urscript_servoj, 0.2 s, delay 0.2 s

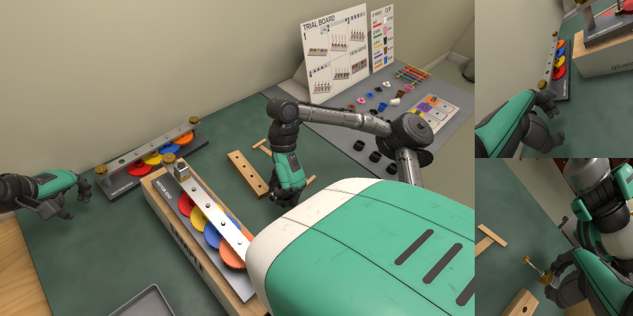R joints 124 57 -84 115 135 -105 -120, 402 -159 64, 15 24 -96, -99 -2 -16, 20, tips 15 30 124, 23 65 125, 6 64 125, -10 42 56, -22 42 51. L joints 113 54 -76 78 106 -73 -30, 656 246 59, 0 0 -100, -59 81 0, 32, tips 15 -23 124, 23 -70 125, 6 -70 126, -10 -41 66, -22 -40 59. Torso joints 85. Base. Camera 201 189 621, 48 -46 -75, -62 -78 8
servoj([2.1590, 1.0020, -1.4720, 2.0141, 2.3495, -1.8310, -2.0934]) # right
rq_move(202) # right
set_thumb([0.015, 0.030, 0.124]) # right
set_index([0.023, 0.065, 0.125]) # right
set_middle([0.006, 0.064, 0.125]) # right
set_ring([-0.010, 0.042, 0.056]) # right
set_little([-0.022, 0.042, 0.051]) # right
servoj([1.9737, 0.9467, -1.3314, 1.3696, 1.8536, -1.2723, -0.5279]) # left
rq_move(171) # left
set_thumb([0.015, -0.023, 0.124]) # left
set_index([0.023, -0.070, 0.125]) # left
set_middle([0.006, -0.070, 0.126]) # left
set_ring([-0.010, -0.041, 0.066]) # left
set_little([-0.022, -0.040, 0.059]) # left
set_torso([0.085])
set_base([0.000, 0.000, 0.0000])

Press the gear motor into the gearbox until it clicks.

servoj([2.1939, 1.0844, -1.5284, 1.8281, 2.3050, -1.8724, -2.1278]) # right
rq_move(241) # right
set_thumb([0.017, 0.053, 0.115]) # right
set_index([0.022, 0.053, 0.121]) # right
set_middle([0.006, 0.053, 0.120]) # right
set_little([-0.021, 0.041, 0.051]) # right
servoj([1.9847, 0.9496, -1.3269, 1.3752, 1.8535, -1.2802, -0.5218]) # left
rq_move(170) # left
set_index([0.024, -0.070, 0.125]) # left
set_little([-0.021, -0.039, 0.059]) # left
set_torso([0.081])
